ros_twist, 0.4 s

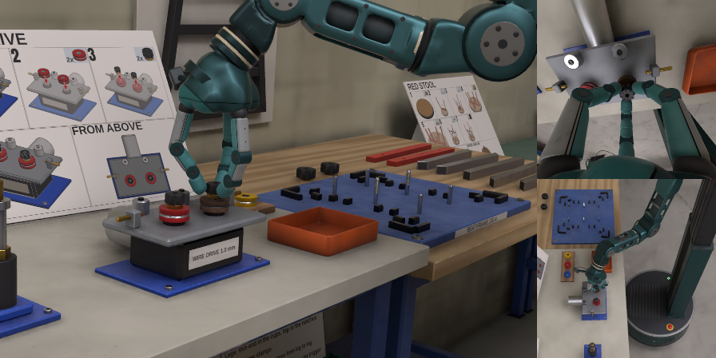R 395 316 109, 0 1 -100, -58 -82 -1, 20, tips 0 -18 153, 16 9 154, -16 9 153. Camera -408 1066 356, 67 -71 -21, -72 -70 6

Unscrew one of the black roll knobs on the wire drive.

twist: {linear: {x: -0.002, y: 0.000, z: 0.000}, angular: {x: -0.02, y: 0.02, z: 0.69}}
gripper: {position: 0.002}
thumb: {thumb_x: 0.000, thumb_y: 0.036, thumb_z: -0.020}
index: {index_x: -0.054, index_y: -0.031, index_z: -0.028}
middle: {middle_x: 0.044, middle_y: -0.025, middle_z: -0.026}
